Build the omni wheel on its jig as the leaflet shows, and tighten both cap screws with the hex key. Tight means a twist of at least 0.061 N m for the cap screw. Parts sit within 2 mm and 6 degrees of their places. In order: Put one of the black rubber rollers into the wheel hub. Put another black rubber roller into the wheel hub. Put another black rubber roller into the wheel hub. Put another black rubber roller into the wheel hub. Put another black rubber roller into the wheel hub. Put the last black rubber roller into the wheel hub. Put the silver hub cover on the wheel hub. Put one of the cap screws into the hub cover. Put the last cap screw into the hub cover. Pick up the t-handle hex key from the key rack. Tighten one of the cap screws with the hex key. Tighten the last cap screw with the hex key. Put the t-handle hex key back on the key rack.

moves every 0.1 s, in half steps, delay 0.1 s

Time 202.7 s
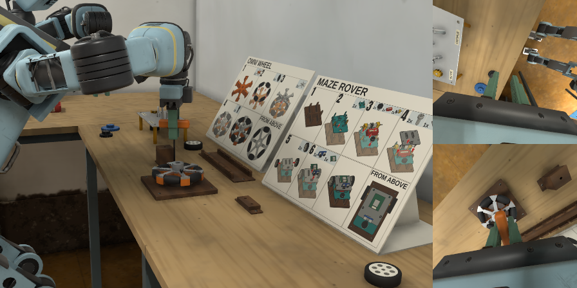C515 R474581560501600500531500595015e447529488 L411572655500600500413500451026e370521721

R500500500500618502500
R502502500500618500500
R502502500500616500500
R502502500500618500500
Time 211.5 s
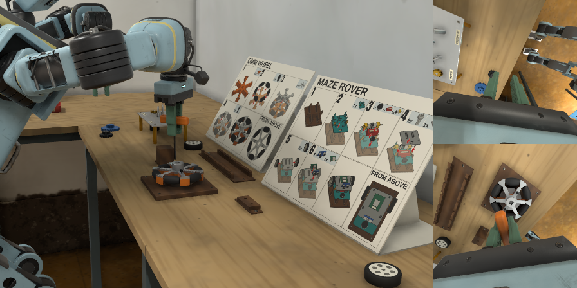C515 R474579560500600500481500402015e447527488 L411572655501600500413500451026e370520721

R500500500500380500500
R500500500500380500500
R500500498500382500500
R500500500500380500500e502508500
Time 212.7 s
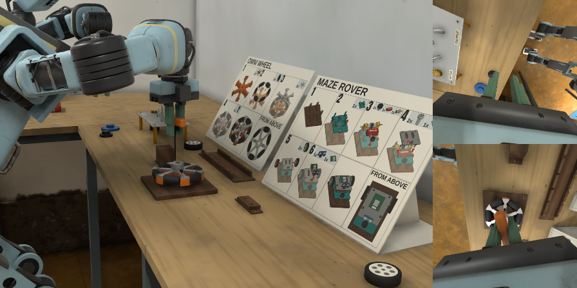C515 R474579560500600500562500579015e447529488 L411572655500600500413500451026e370520721

R500500500498380500500
R500500500500380500500
R500500500500380500500
R500500500500382500500e502510498
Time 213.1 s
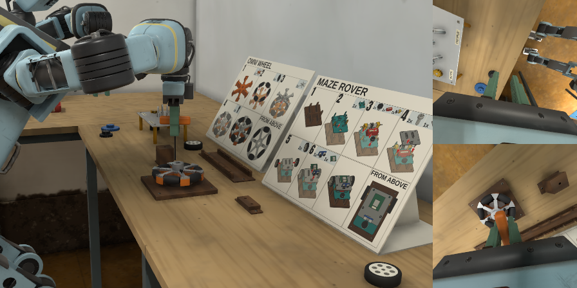C515 R474579560500600500478500598015e447529488 L411572655500600500413500451026e370520721

R500502500500380500500
R500504498500390500500
R498510500500446500500
R498516500500512500500
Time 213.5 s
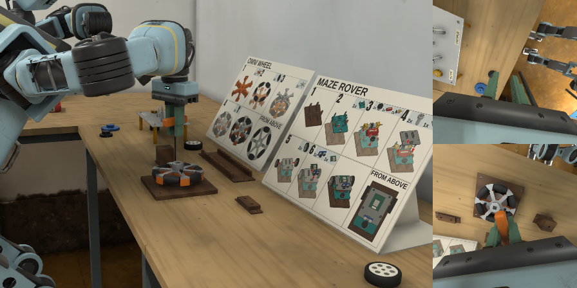C515 R474580560500600500422500563015e448530488 L411572655500600500413500451026e370520721

R500514500500566500500
R502506500500600500500
R502504500500612500500
R502504500500614500500e500502500
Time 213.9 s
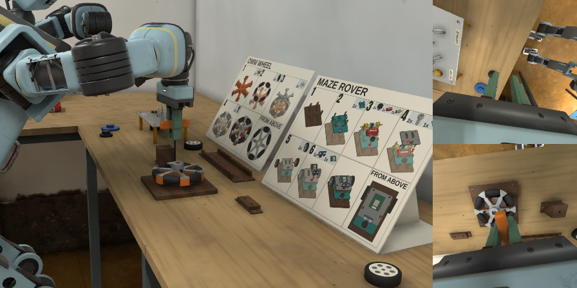C515 R474581560500600500472500596015e448530488 L411572655500600500413500451026e370520721

R500504500500616500500e500504500
R500504500500616500500e500502500
R500504500500616500500
R500504500500616500500
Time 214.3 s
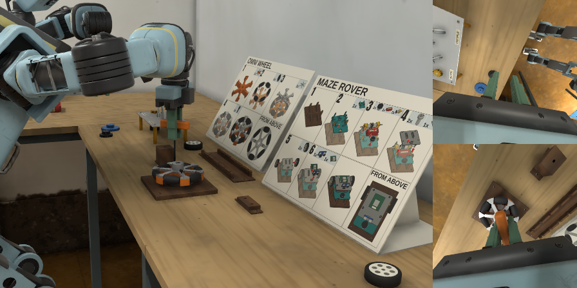C515 R474581560500600500554500584015e448530488 L411572655501600500413500451026e370520721

R500504500500618500500
R500504498500620500500
R500504498500622500500e500504498
R502504498500622500500e502504502
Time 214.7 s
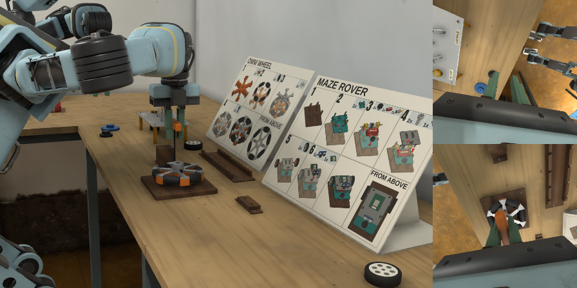C515 R474581560500600500599500512015e447530488 L411572655500600500413500451026e370520721

R502504500500620500500e502500502
R502504500500618500500
R502504500500616500500
R502504500500616500500
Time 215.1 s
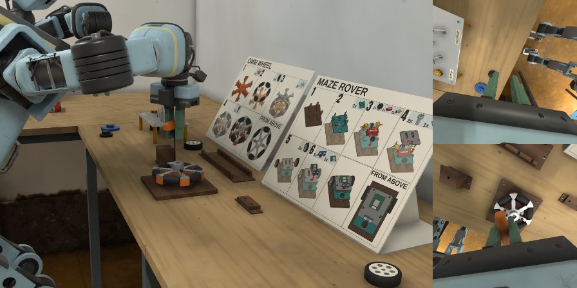C515 R474581560500600500573500431015e447529488 L411572655501600500413500451026e370520721

R502504500500614500500
R500504500500614500500
R500504502500616498500e500502500
R500504500500616498500e500504500
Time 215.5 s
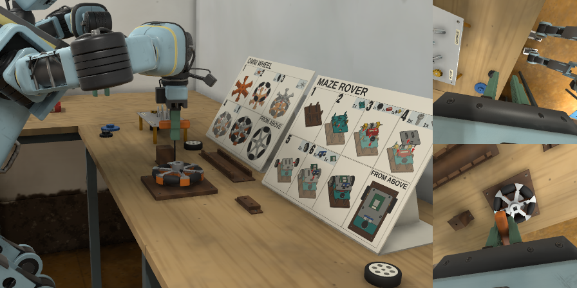C515 R474581560500600499485499401015e447528488 L411572655500600500413500451026e370520721

R500504500500616500500e500504498
R500504500502614500500
R500504500500614500500
R500504500500614500500
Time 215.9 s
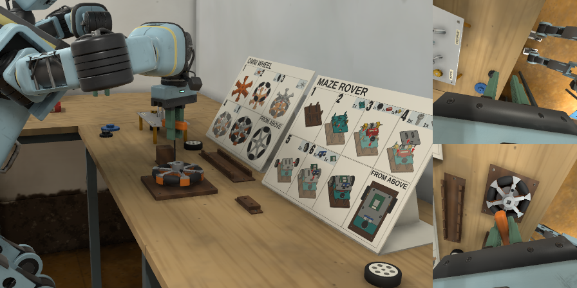C515 R474581560500600500422500437015e447528488 L411572655500600500413500451026e370520721

R500504500500608500500
R500504500500568500500
hold
R500504500500504500500
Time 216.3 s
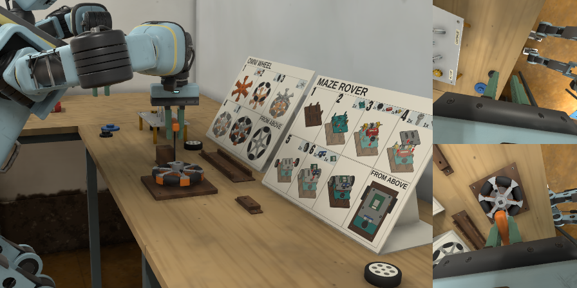C515 R474581560500600499401500484015e447527488 L411572655500600500413500451026e370520721

hold
hold
R500494500502478500500
R500484500500452500500
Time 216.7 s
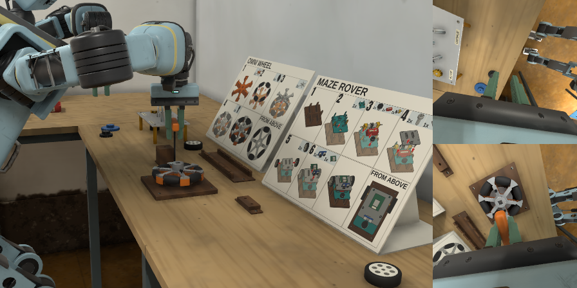C515 R474581560500600500402500479015e447527488 L411572655500600500413500451026e370520721

R500484500500420500500
R500494500500394500500e502508500
R500500500500382500500
R500500498500382500500
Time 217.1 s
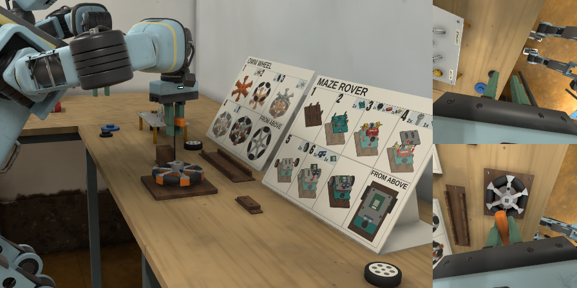C515 R474579560500600500450500414015e447528488 L411572655500600500413500451026e370520721

R500498500500382500500
R500500500500380500500
R500500500498380500500
R500500500498380500500e504506503
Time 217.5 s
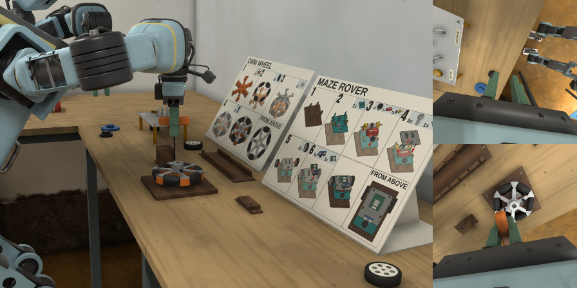C515 R474579560500600500525500403015e447528488 L411572655500600500413500451026e370520721

R500500500500382500500
R502500500500380502500
R502500500500380500500
R500500500500380500500
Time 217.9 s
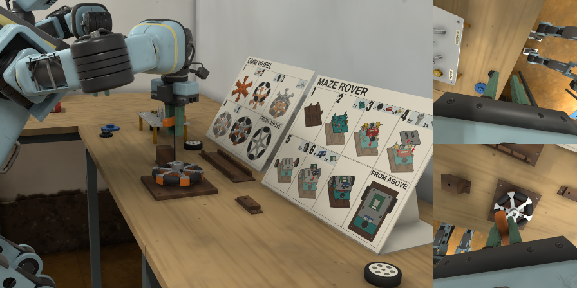C515 R474579560500600500591500458015e447528488 L411572655500600500413500451026e370520721

R500500500500380500500
R500500500500380500500e502506500
R500500500500382500500e502508500
R500500500500380500500e502506500
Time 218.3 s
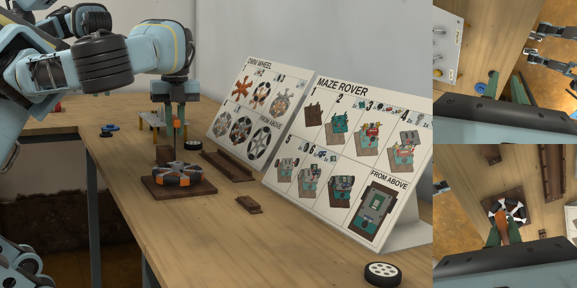C515 R474579560500600500590500544015e447529488 L411572655500600500413500451026e370520721

R500498500500380500500e502502502
R500500500500382500500e500502500
R500500500500380500500e500504500
R500500500500378500500
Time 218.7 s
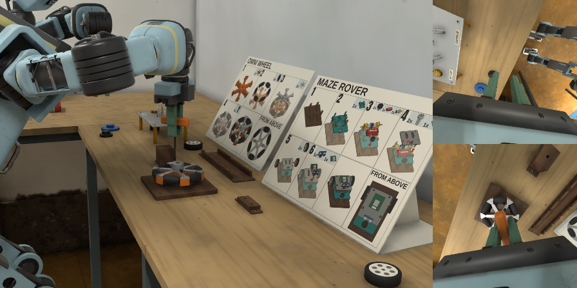C515 R474579560500600500522500597015e448530488 L411572655500600500413500451026e370521721

R500500500500380500500
R500500500500380500500
R500500500500380500500
R500502500500392500500
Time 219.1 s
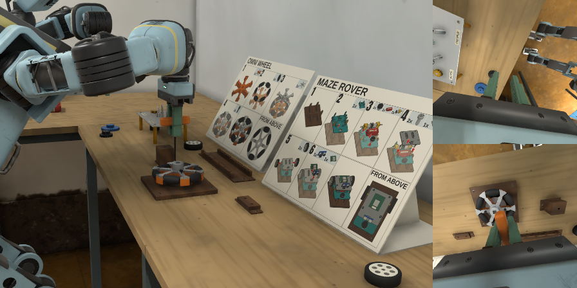C515 R474579560500600500438500579015e448530488 L411572655500600500413500451026e370520721

R500510500500448500500
R500518500500512500500
R500514500502566500500
R500506500500598500500e500506498
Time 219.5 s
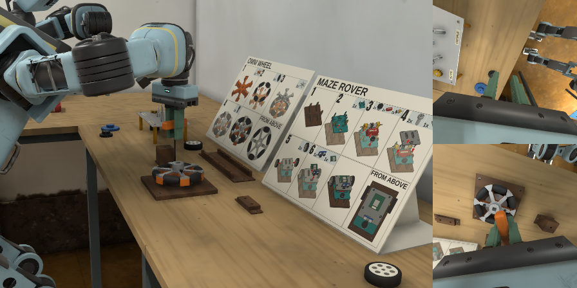C515 R474581560500600500444500583015e447530488 L411572655500600500413500451026e370521721

R500504500500612500500e502506500
R500504502500616500500e502502500
R500504502500616500500
R500504500500616500500
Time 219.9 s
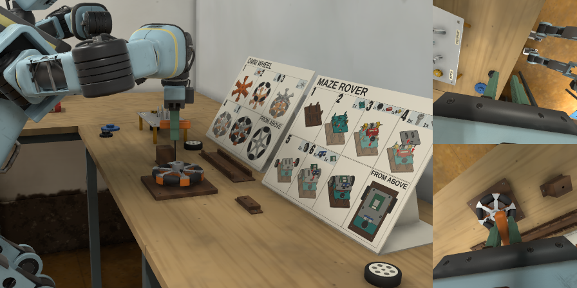C515 R474581560500600500526500597015e448530488 L411572655501600500413500451026e370520721

R500504500500616500500
R498504500500614500500
R498504500500616500500
R500504498502620500500e498506498
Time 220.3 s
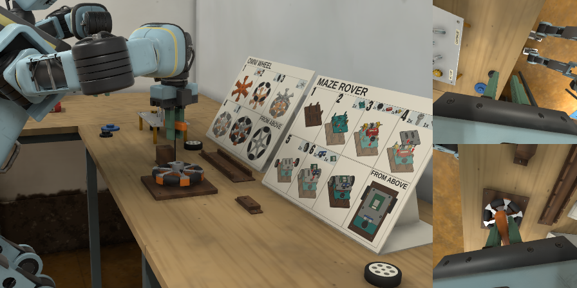C515 R474581560501600500584500554015e447529488 L411572655500600500413500451026e370520721

R500504498502622500500e498506498
R500504498500620500500e500502500
R502504500500620500500e502498502
R502504500500618502500e502498502
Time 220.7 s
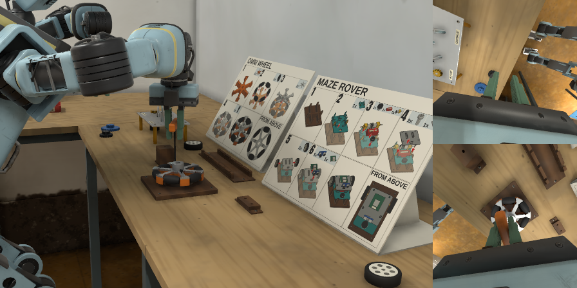C515 R474581560501600500595499468015e447530488 L411572655501600500413500451026e370520721

R502504500500616500500
R500504500500614500500
R500504500500616500500
R500504500500616500500
